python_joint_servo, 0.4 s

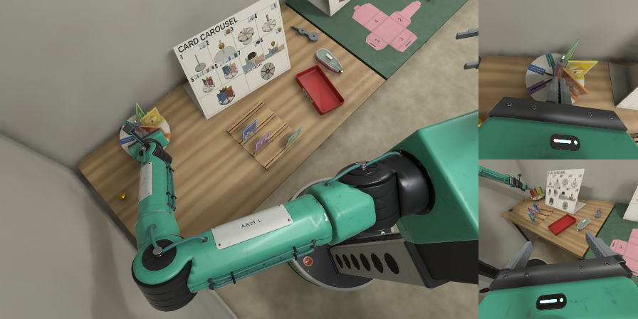R joints -14 39 35 125 -69 85 -48, 400 -342 1037, 34 87 -35, 92 -39 -5, 110. L joints 35 97 -71 97 25 -14 -103, 514 709 891, 74 21 -64, 27 -96 1, 2. Torso joints 654. Base. Camera 45 525 1767, 31 -10 -95, -32 -95 0
right.servo_j([-0.245, 0.678, 0.604, 2.189, -1.201, 1.476, -0.833])
right.gripper.move(0.110)
left.servo_j([0.614, 1.693, -1.235, 1.697, 0.438, -0.238, -1.792])
left.gripper.move(0.002)
torso.move(0.654)
base.move(0.000, 0.000, 0.000)

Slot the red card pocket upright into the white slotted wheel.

left.servo_j([0.677, 1.657, -1.260, 1.775, 0.344, -0.504, -1.581])
left.gripper.move(0.000)
